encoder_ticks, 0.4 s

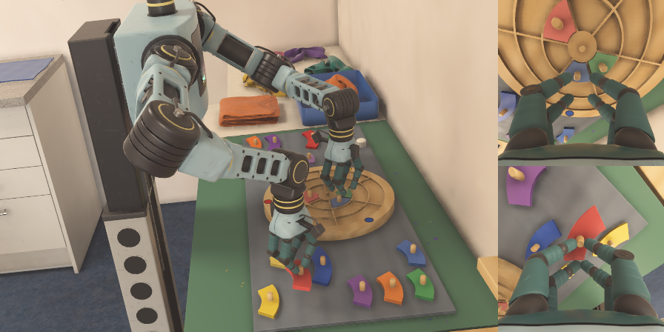R joints 62 93 -102 132 -118 61 10, 278 -343 85, 0 0 -100, -80 -60 0, 8, tips 19 -13 130, 19 11 131, -19 6 129, -19 -8 129. L joints 52 2 -73 75 -131 92 106, 436 -49 86, -1 1 -100, 76 65 0, 23, tips 19 19 131, 19 -20 131, -19 -19 131, -19 19 131. Torso joints 791. Base. Camera 218 -1324 812, -1 89 -45, 99 -4 -10
2756,3101,889,3548,706,2740,2162,8,19,-13,130,19,11,131,-19,6,129,-19,-8,129,2634,2076,1220,2899,561,3099,3253,23,19,19,131,19,-20,131,-19,-19,131,-19,19,131,791,0,0,2048

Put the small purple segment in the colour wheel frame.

2769,2972,919,3608,705,2852,1846,0,19,-6,128,19,-1,126,-19,0,126,-19,-1,126,2602,2248,1243,3082,582,3117,3257,23,19,20,131,19,-20,131,-19,-19,131,-19,18,131,791,0,0,2048
